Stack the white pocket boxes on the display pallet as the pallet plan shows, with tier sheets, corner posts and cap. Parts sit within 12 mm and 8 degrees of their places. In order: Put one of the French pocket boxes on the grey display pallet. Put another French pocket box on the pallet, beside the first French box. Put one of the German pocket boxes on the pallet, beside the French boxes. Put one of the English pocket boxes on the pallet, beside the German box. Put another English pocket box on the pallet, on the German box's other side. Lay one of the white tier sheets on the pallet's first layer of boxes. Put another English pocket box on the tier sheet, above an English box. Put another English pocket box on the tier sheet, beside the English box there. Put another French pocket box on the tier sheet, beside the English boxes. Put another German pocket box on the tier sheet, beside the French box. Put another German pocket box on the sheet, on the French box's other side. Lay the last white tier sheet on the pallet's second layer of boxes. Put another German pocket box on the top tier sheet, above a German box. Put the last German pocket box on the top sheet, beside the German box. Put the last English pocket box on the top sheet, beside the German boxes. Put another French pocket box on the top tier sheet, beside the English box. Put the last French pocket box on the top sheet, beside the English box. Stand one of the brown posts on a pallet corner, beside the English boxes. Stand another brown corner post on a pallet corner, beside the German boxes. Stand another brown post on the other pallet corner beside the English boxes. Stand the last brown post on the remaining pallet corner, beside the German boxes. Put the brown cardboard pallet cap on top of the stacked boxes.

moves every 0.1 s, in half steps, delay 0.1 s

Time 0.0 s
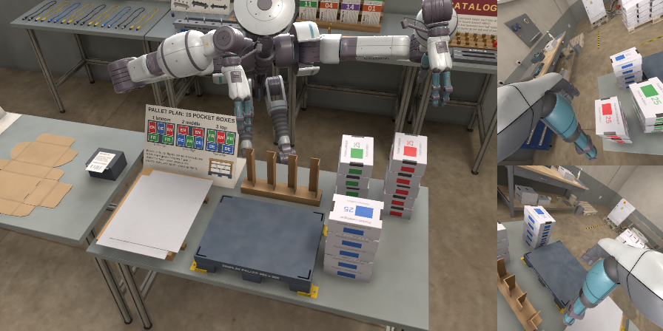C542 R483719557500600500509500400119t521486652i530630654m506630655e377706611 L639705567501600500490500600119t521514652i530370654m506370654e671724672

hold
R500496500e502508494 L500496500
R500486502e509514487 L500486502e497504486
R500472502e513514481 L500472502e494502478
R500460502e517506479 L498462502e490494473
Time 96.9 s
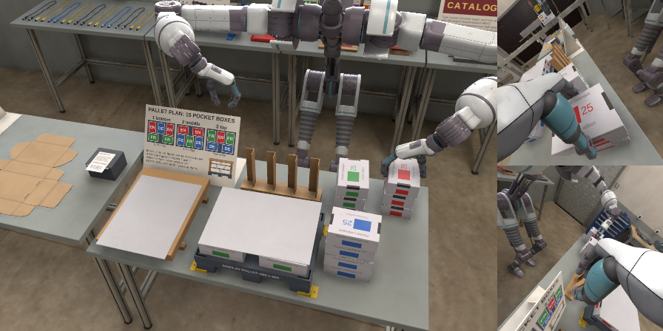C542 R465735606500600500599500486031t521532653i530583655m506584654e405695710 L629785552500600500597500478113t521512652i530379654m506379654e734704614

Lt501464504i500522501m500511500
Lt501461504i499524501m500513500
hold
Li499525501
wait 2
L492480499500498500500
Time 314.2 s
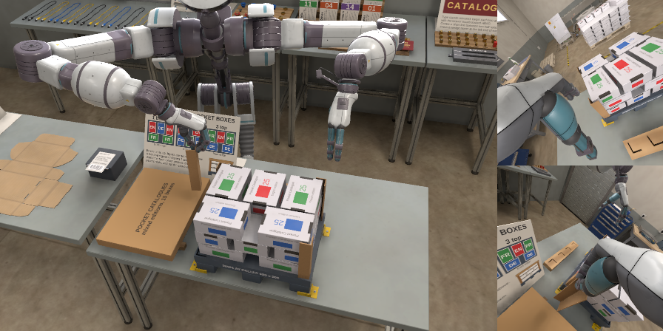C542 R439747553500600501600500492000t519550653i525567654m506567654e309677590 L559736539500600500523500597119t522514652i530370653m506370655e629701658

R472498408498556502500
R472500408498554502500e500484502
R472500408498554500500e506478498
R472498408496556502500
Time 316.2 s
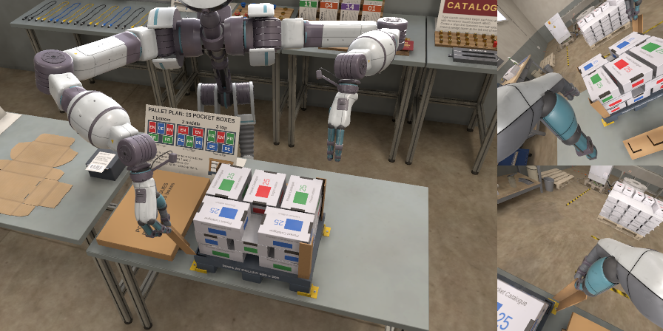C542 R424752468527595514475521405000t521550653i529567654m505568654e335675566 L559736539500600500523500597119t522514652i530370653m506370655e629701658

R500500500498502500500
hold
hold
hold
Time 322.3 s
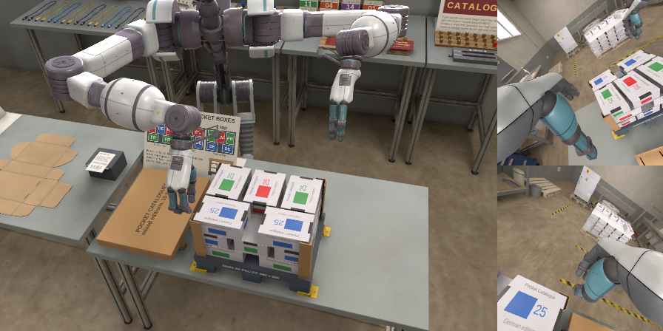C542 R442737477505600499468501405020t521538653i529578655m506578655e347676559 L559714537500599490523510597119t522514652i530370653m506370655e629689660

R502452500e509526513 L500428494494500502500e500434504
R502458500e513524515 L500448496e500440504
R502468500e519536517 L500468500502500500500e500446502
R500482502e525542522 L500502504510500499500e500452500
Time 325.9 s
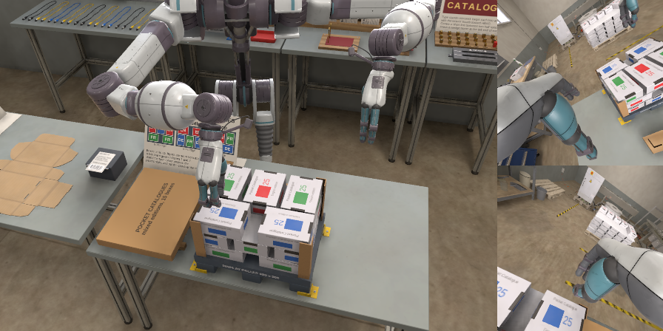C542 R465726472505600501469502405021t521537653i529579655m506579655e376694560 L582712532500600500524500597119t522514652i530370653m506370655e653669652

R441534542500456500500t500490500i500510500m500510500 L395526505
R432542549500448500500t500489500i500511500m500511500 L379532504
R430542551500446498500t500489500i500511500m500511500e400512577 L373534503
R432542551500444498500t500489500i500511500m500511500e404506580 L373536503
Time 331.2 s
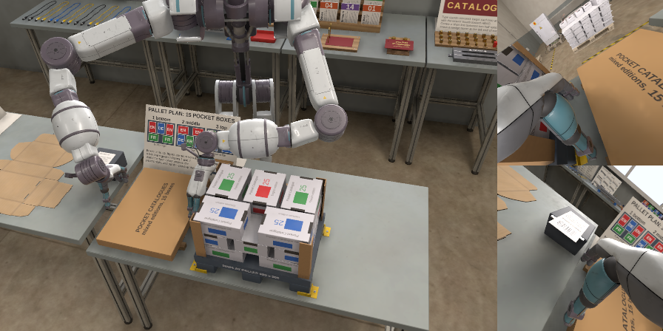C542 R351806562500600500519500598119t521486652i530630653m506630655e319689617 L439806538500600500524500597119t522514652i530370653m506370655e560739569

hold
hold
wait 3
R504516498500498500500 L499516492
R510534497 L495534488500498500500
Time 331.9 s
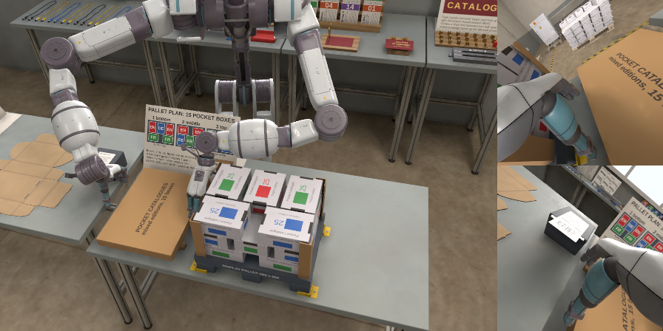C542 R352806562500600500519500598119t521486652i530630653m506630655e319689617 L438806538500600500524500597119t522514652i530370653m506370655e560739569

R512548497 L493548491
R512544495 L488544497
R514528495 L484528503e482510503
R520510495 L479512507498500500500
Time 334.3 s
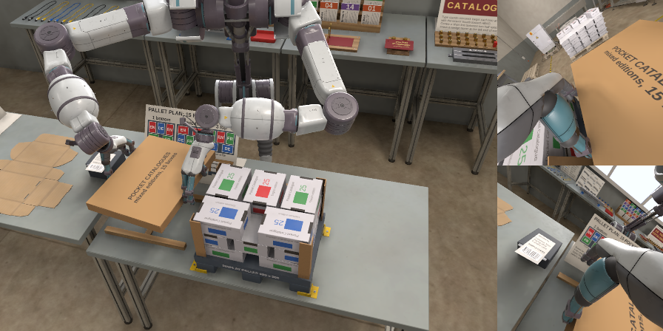C542 R366768561499600500529500596119t525488652i530630653m506631654e315678624 L441768529500600499533501594119t520512652i530370653m506370655e565722559

R572408499500520498500t490500498 L525408464502520500500t515498500e537438487
R594420498500526498500t491500498 L538420448500526500500t512499501e551438493
R618444498498534498500t492499498m494497500 L549446433502534500500t510499501e560446504
R637466495498540498500t492499499 L555466424502540500500t509498501i504500500
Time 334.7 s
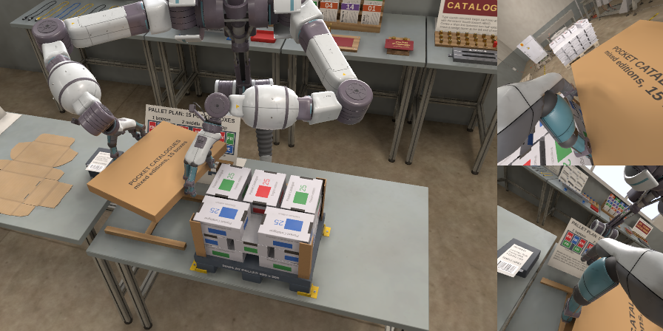C542 R380751562499600501543500590119t527489651i530630653m507632654e315674625 L449751519500600499548501588119t520512651i530370654m506370655e574709557

R647484492500544498500t491499499 L558484420502542500500t509498500
R651494490500546498500t491499499m493496501e524504446 L556496422500544500500t509498500
R653496487498546498500e528502440 L551500423500544500500t508498500
R654494483496546498500m493495501e532502436 L549498427500544500500t505498501
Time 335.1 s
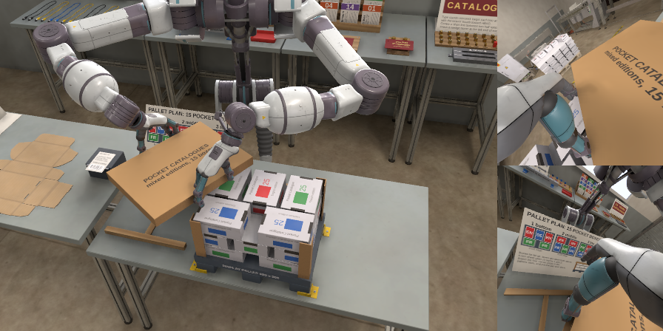C542 R408749562498600502567500574119t527489652i530630653m506632654e318674616 L462748501501600499571500570119t519510651i530370654m506370655e586702560

R656496479496546496500e539504431 L547498431500544500500t504498501
R658498475498546496500m494494501e545502423 L547500435500544500500t504499500
R659496469498546496500e554500418 L544500437500544500500t508500500i505500500
R659496465496548498500m495494501e564498412 L542502441500544500500
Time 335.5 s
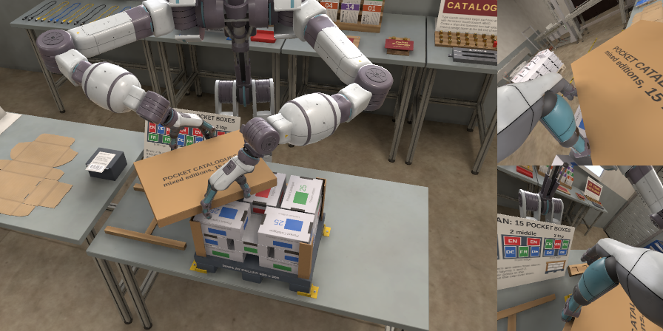C542 R439749559498600502586501551119t527489652i530630653m505632654e326675601 L472747485500600499589500546118t517508651i529371654m506370655e589698560

R659496461496548498500m495494501e572494409 L540504445500546500500
R659496457496546496500m495493501e583490405 L539504451500546498500
R658496451496546496500t492500499e595484406 L539502455500544498500
R656496447496548496500e607478409 L539502459500544498500
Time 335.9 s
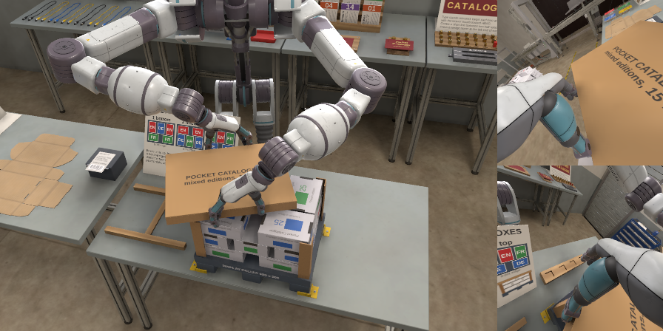C542 R471749553498600502597501523119t526489652i530630653m505631654e342673582 L481747473499600500599501517118t518509651i530371654m506370655e583699557

R656496441496548498500e616476412 L539504463500544498500i505498499
R650500440496546498500e622480418 L538510467500544496500
R626502445496538498500e609486435 L532510476498538496500
R593502454496530498500t492501499e581492457 L525508486498528498500
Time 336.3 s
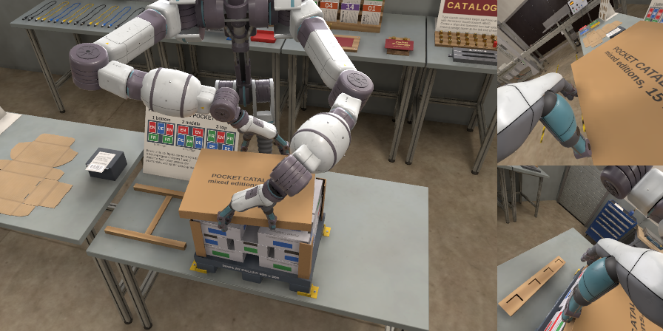C542 R502749543499600502600502493119t526489652i530630653m505630654e366669563 L488748464499600501599501488119t519509651i530371654m506370655e571697552

R550500469496520498500e544498479 L514504495498516498500i505498499
R517498481m496494501e515498493 L506500502i505497499
Rt493502500 L502500506498504496500t507499501
Li504497498
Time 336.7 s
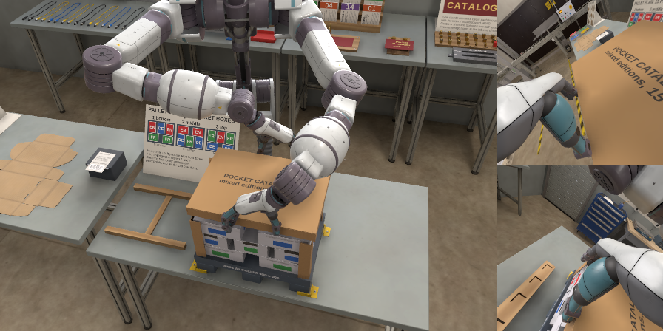C542 R512750539499600502599501483119t526489651i530630653m505630655e378668557 L490748462499600500598501479119t519509651i531371654m506370655e565696550

Li504497498
Lt507500500i504497498
L506504506i504496498
Rt493502499m497495500 Li504496498
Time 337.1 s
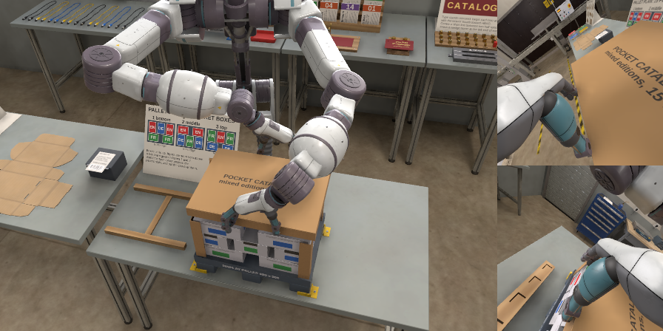C542 R512750539500600501599500484119t526490652i530630653m505630655e378669557 L490748461500600500598500478119t519509651i531371654m506370655e565695550

Li504495498
Rt493502500m497496500
R495496486 L504506502502500502500i504495498
R495494480504502502500m496497501 L506512494506500502500i504495497
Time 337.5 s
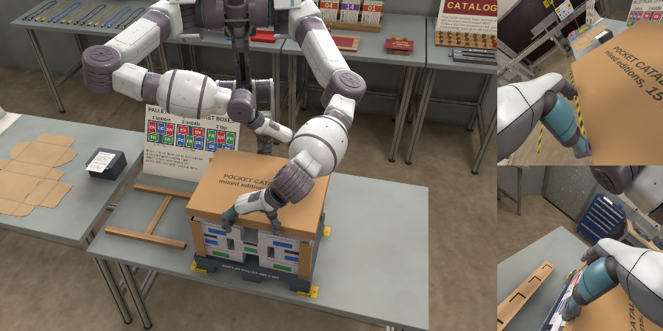C542 R512750539500600501599500483119t526490652i530630653m506629654e378669557 L490748462501600500598499478119t519509651i531370653m506370655e565695550

R496492476508502505500 L507516490510500505500
R496492474508502505500 L505516490510500505500i503494497
R494500478506502502500 L502522496
R495514484504502500500m496497500 L502530502504500500500i503494497
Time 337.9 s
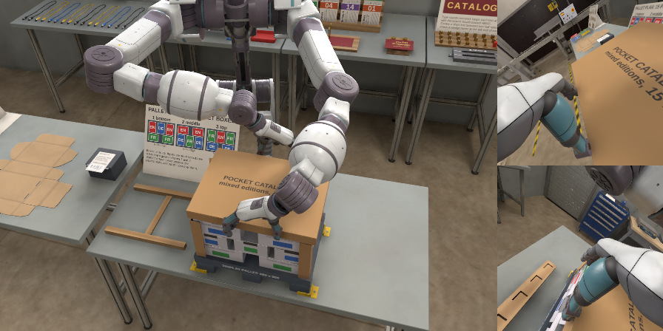C542 R512749537497600506599504484119t526490652i530630653m506630655e380668556 L491751459498600506598503479119t519508651i530369653m506370655e559696549

R496520494 L505530510
R500514504 L507520521
R500510506496504500500e500492500 L508508523496500502500i503494497
R500518502492502503500m495498500 L509500517492500505500
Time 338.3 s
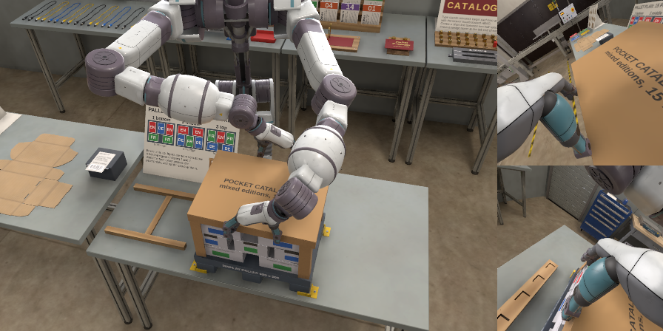C542 R512752538497600508599504485119t527491652i530630653m506630654e380671556 L491756460498600507598503479119t519508651i530369653m506370655e557698549

R494524498490502505500 L501496512491500507500i503494497
R482524497490502505500 L491496511491500507500
R478522496490502501500 L485500513492500505500
R482522495490502499500 L489504511490500501500
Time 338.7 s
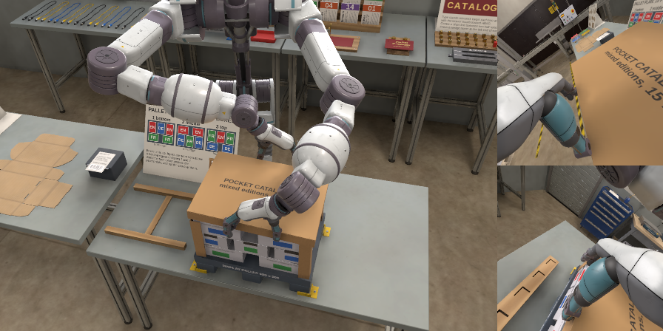C542 R511757540493600502599507485119t526491652i530630653m506630654e381670555 L490755462495600501598505479119t519508651i530368653m506370655e564700551

R489518489490502497500m496498501 L498506506492500499500
R492508477 L500504494i504494497
R492502473500504498500 L499510492502500500500
R494500478506504496500 L496524496506502496500
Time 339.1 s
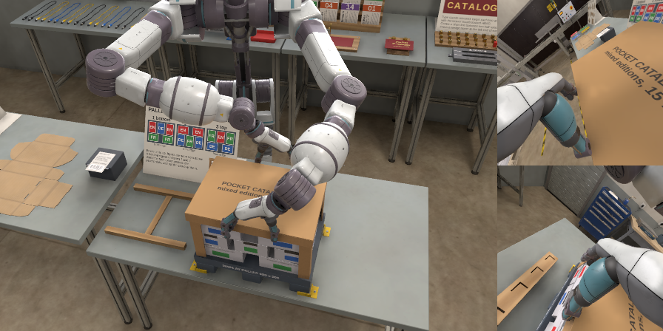C542 R510760539494600497599505485119t526491652i530630653m506631655e379672556 L489755461495600497598504479119t519508651i530368653m506370655e566701552

R493500483506504494500e492502503 L498528500508502497500
L498518502
hold
Li503494497
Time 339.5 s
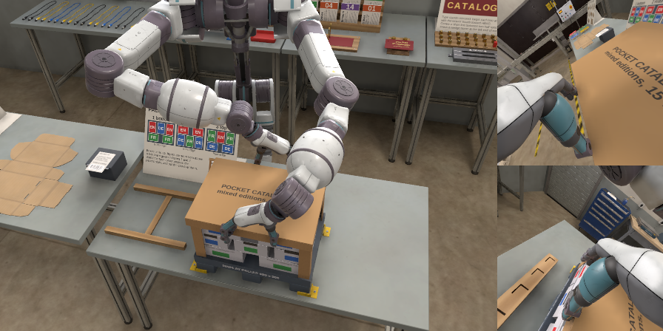C542 R509761538497600502599503484119t526491652i530630653m507630655e379672556 L489759460498600501598503478119t521508651i531368653m506370655e560702550

Li503494497
Li503494497
R495498486m494497499 Li503494497
hold
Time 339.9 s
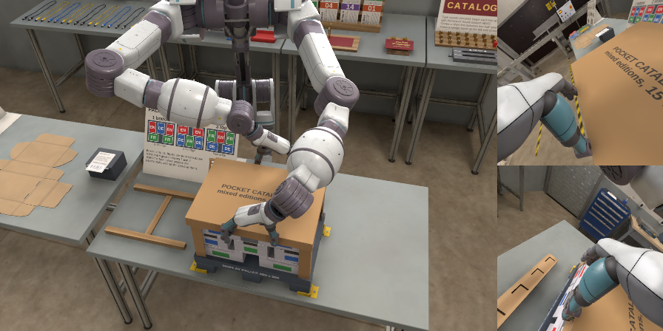C542 R509761538497600502599504484119t526491652i530630653m506630655e379672556 L489759460498600501598502478119t520508651i530368653m506370655e560701550

hold
Rm494498500
hold
R495500488 L502506506500500500500
R497506488500504496500 L504514506500500498500i502494497
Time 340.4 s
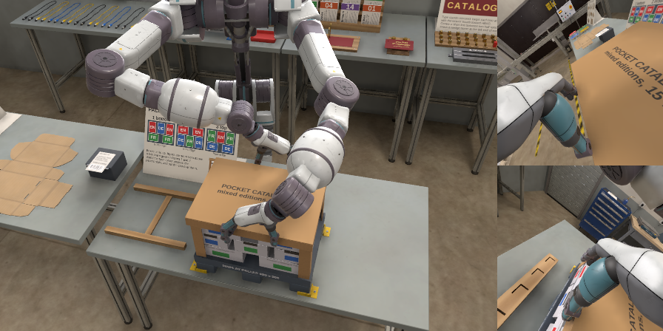C542 R510761538496600502599504484119t526491652i530630653m506630654e379672556 L489759460498600501598503478119t520508651i530368653m506370655e560701550

R499510488 L504520506
R499510488500504496500m494499501 L504520506502500496500
R499506488500504496500 L504514506i503494497
R497504490 L504508506
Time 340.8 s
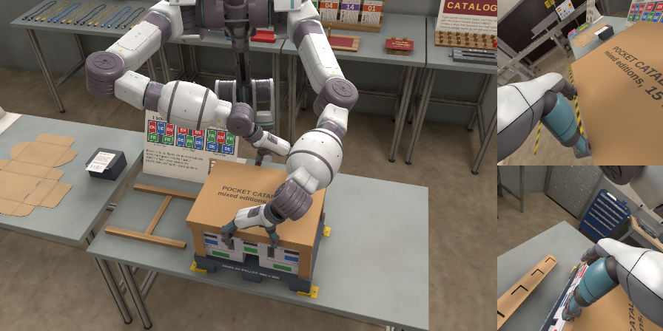C542 R510762538498600502599502484119t526491652i530630653m505630654e379674556 L489762460500600501598501478119t519508651i529368653m506370655e559702550

L504506506e510498503
Rt493501499m495498500 Li504494497
Li504494497
R497500488
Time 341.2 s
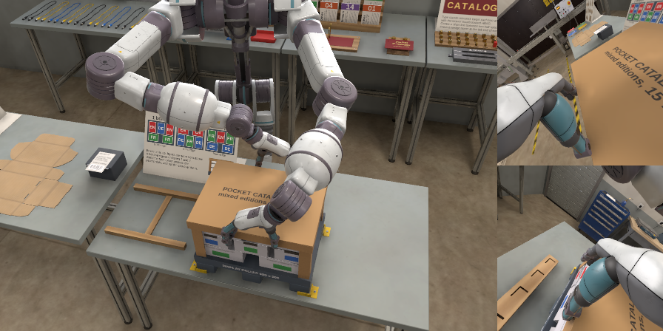C542 R510763538499600503599501484119t526491652i530630653m505631655e378675557 L489763460501600502598500478119t519508651i529368653m506370655e558701550

hold
Rm496497500
R500498500 L498504494
R505496516 L494504478
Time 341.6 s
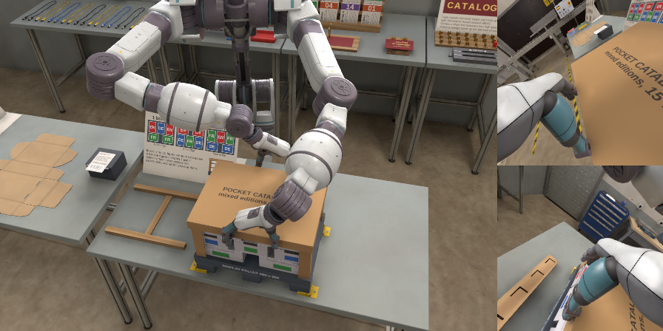C542 R510763538500600503599501484119t526491652i530630653m505630654e378675557 L489763460501600502598500478119t519508651i530368652m506370655e558701550

R506482526t494501500 L490488469i503495497
R506462526t502498501m501500500 L490466471t501501501i499499499
R506438522t503495501m504502500e496460502 L494438478t497504501i498502501
R507422521t501495500m504502500e496450502 L495422484i497502501
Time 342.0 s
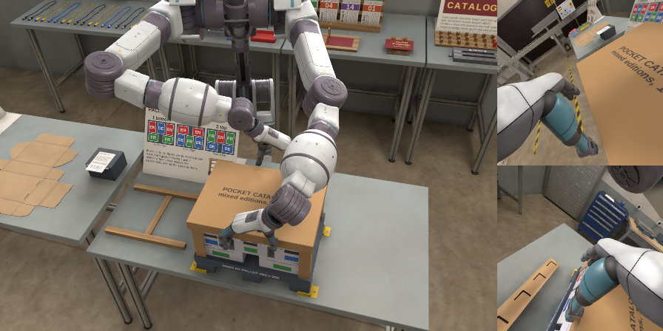C542 R512758543500600502598501483118t521491652i530630653m502628654e378673557 L487759454500600502598501478119t525510652i532369653m506370655e550698547

R507414519e494448504 L497414484t497503500
R505416518e494452504 L495416486
R505428512e496458504 L493428485
R501446508t501500500e498468504 L497446490
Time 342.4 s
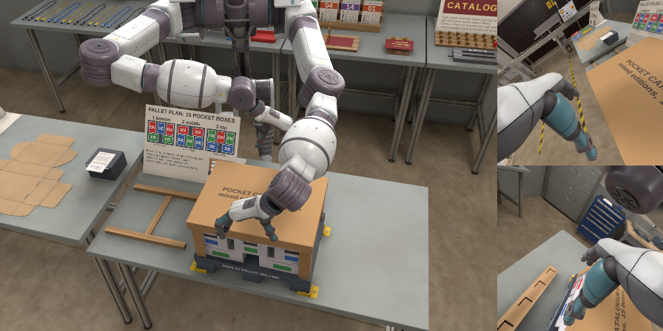C542 R513741547500600502598501483119t521486652i530630653m506630654e377663557 L487741452500600501598501478119t522514652i530372654m506370655e547689545

R502468504e498482502 L499468492
Re498492502
L500500500
hold
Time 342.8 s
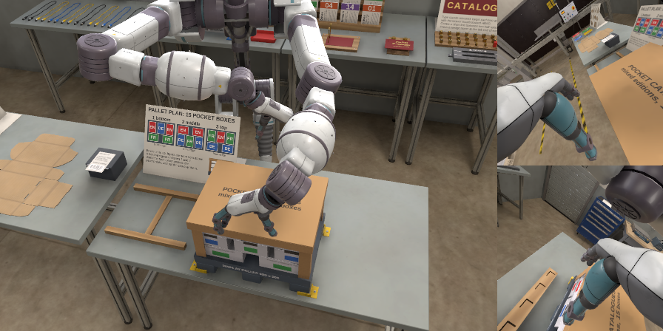C542 R513736548499600502598501483119t522486652i530630653m506630654e377659558 L486736450500600502598500479119t522514652i530372654m506370655e544684544

R500500500
hold
hold
hold
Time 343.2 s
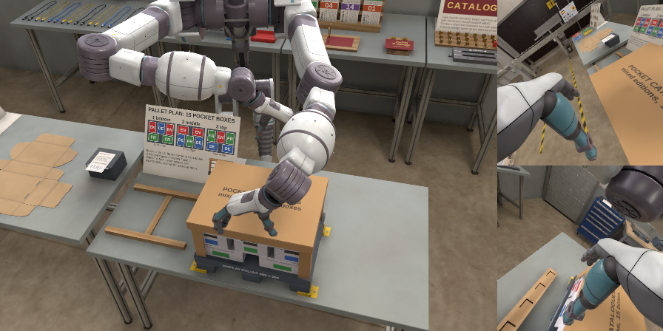C542 R513736548499600502598501483119t522486652i530630653m506630654e377659558 L486736450500600502598500479119t522514652i530372654m506370655e544684544

hold
hold
hold
hold
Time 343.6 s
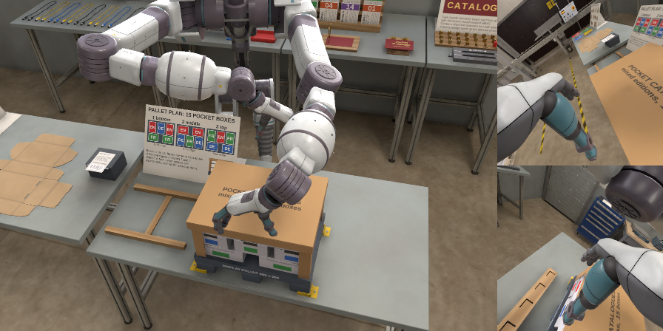C542 R513736548499600502598501483119t522486652i530630653m506630654e377659558 L486736450500600502598500479119t522514652i530372654m506370655e544684544

hold
hold
hold
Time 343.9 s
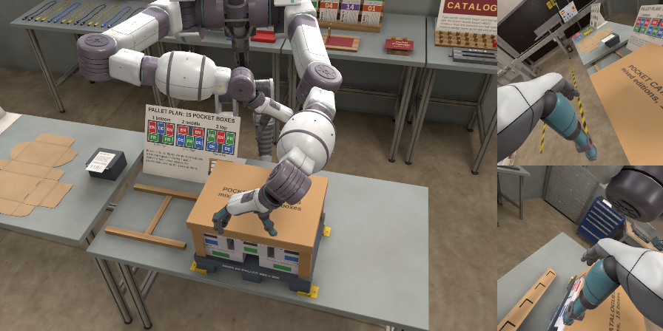C542 R513735548499600502598501483119t522486652i530630653m506630654e377659558 L486736450500600502598500479119t522514652i530372654m506370655e544684544

hold
hold
hold
hold
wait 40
done
